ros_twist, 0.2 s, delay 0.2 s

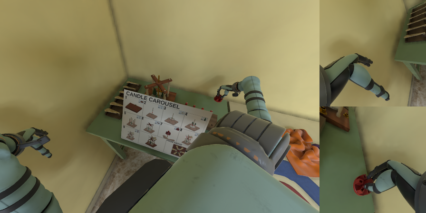R 187 -754 92, 0 -1 -100, 97 -26 0, 11, tips 14 25 105, 20 48 105, 5 50 106. L 440 154 227, 0 0 -100, -100 0 0, 81, tips 13 10 103, 18 -89 104, 3 -90 105. Base. Head -41 49. Camera 83 -54 627, 45 -43 -78, -66 -75 4

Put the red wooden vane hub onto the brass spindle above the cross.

right_twist: {linear: {x: 0.139, y: 0.152, z: 0.139}, angular: {x: 0.00, y: 0.01, z: 0.55}}
right_gripper: {position: 0.000}
right_thumb: {thumb_x: 0.000, thumb_y: 0.000, thumb_z: 0.000}
right_index: {index_x: 0.000, index_y: 0.000, index_z: 0.000}
right_middle: {middle_x: 0.000, middle_y: 0.000, middle_z: 0.000}
left_twist: {linear: {x: 0.000, y: 0.000, z: 0.000}, angular: {x: 0.00, y: 0.00, z: 0.00}}
left_gripper: {position: 0.081}
left_thumb: {thumb_x: 0.000, thumb_y: 0.000, thumb_z: 0.000}
left_index: {index_x: 0.000, index_y: 0.000, index_z: 0.000}
left_middle: {middle_x: 0.000, middle_y: 0.000, middle_z: 0.000}
cmd_vel: {linear: {x: 0.000, y: 0.000}, angular: {z: 0.00}}
head: {pan: 0.00, tilt: 0.00}
